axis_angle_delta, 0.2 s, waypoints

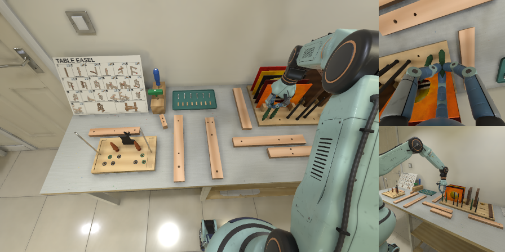R 568 -161 143, 0 0 -100, 64 77 0, 6, tips 0 -10 146, 10 5 146, -11 6 145. Base. Camera 40 213 742, 54 3 -84, 5 -100 0

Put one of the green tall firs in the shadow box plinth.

position: 0.0 0.1 1.0; gripper: 0.0; thumb: 0.0 1.4 -0.8; index: -1.8 -1.0 -1.2; middle: 1.8 -1.0 -1.2
base: 0.0 0.0 0.0
